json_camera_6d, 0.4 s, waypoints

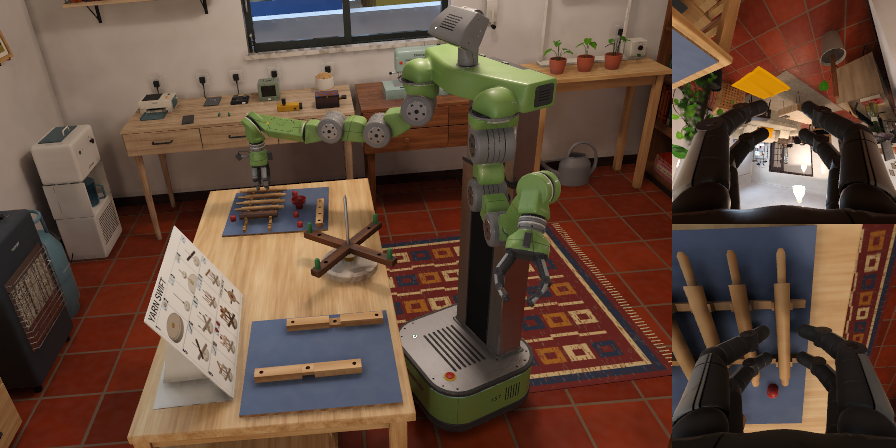R -289 -159 2287, 8 86 50, 0 -50 87, 30, tips 18 -23 147, 18 23 147, -18 23 147, -18 -23 147. L 398 159 1257, -25 95 -21, 91 15 -40, 37, tips 19 27 146, 18 -26 146, -18 -26 146, -18 26 147. Base. Camera 1032, -7 -87 -50
{"right": {"position": [-0.289, -0.159, 2.287], "rotation": [-0.997, 0.066, 0.042, 0.003, -0.498, 0.867], "gripper": 0.030, "thumb": [0.018, -0.023, 0.147], "index": [0.018, 0.023, 0.147], "middle": [-0.018, 0.023, 0.147], "ring": [-0.018, -0.023, 0.147]}, "left": {"position": [0.398, 0.159, 1.257], "rotation": [0.345, 0.286, 0.894, 0.905, 0.150, -0.398], "gripper": 0.037, "thumb": [0.019, 0.027, 0.146], "index": [0.018, -0.026, 0.146], "middle": [-0.018, -0.026, 0.146], "ring": [-0.018, 0.026, 0.147]}, "base": [0.000, 0.000, 0.000]}

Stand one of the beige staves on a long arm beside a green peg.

{"right": {"position": [-0.288, -0.139, 2.297], "rotation": [-0.997, 0.061, 0.039, 0.003, -0.503, 0.864], "gripper": 0.031, "thumb": [0.018, -0.023, 0.147], "index": [0.018, 0.023, 0.147], "middle": [-0.018, 0.023, 0.147], "ring": [-0.018, -0.023, 0.147]}, "left": {"position": [0.398, 0.159, 1.257], "rotation": [0.345, 0.286, 0.894, 0.905, 0.150, -0.398], "gripper": 0.036, "thumb": [0.019, 0.025, 0.146], "index": [0.018, -0.025, 0.146], "middle": [-0.018, -0.025, 0.146], "ring": [-0.018, 0.026, 0.147]}, "base": [0.000, 0.000, -0.001]}
